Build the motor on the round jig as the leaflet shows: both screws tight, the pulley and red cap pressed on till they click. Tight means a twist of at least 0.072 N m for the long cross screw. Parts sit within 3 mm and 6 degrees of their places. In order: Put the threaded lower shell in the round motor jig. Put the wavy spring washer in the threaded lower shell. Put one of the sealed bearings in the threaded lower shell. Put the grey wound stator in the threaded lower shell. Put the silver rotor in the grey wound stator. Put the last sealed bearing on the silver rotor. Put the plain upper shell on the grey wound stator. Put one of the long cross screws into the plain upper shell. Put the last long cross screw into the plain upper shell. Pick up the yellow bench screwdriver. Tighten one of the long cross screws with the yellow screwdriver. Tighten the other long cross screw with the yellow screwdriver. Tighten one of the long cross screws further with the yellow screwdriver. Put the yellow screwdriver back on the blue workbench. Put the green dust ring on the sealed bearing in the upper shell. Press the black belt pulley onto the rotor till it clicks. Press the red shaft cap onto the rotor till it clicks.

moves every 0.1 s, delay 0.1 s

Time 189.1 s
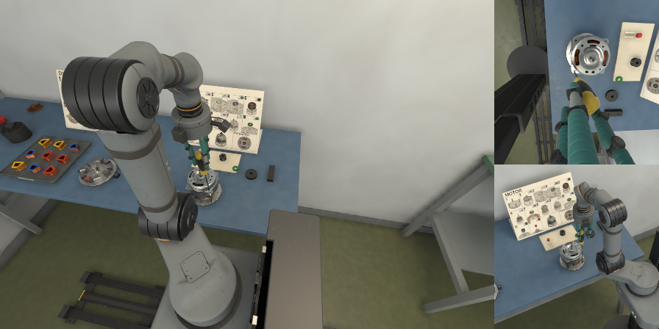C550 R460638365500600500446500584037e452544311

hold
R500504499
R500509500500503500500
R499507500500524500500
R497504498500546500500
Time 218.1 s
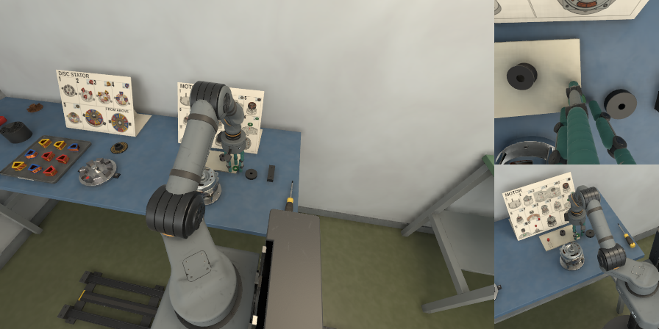C550 R484701411500600500588500547041e472586372

hold
hold
hold
hold
hold
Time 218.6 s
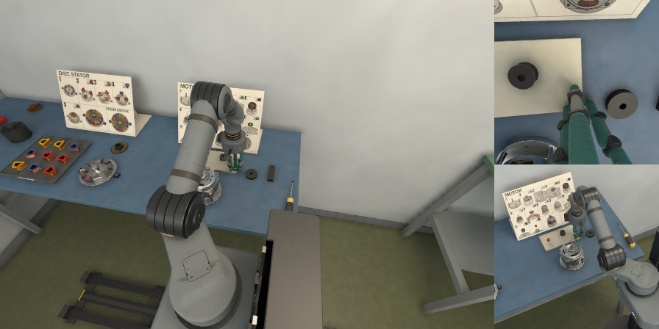C550 R483701411500600500588501547029e472586372

hold
hold
hold
hold
R500486500500502500500
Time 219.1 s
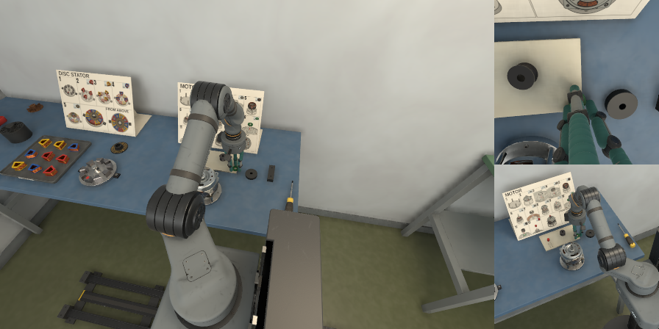C550 R483701411500600500588500547028e472586372

R499469499500505500500
R495453495500510500500
R491444490500515500500
R484443484499519500500
R478448478498521500500
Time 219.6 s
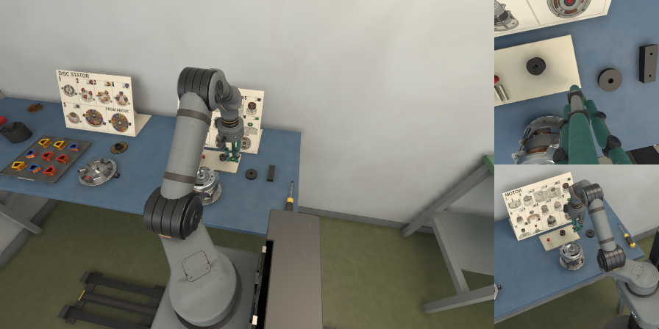C550 R480679408500600502595500530028e468573363

R471457471498522500500
R464464465499522500500
R460474461499520500500
R460482461499517501500
R467491467498513501500
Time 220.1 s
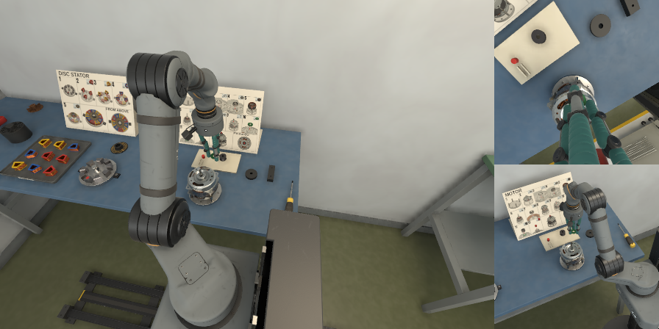C550 R462659391500600501600500491028e454556343

R476497476498508500500
R487500488
R495500496
hold
hold
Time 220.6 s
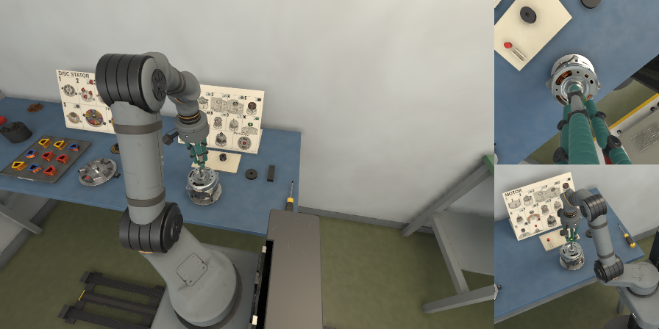C550 R453657382500600500598500481028e447552333

hold
R500500500
hold
R499500501
hold
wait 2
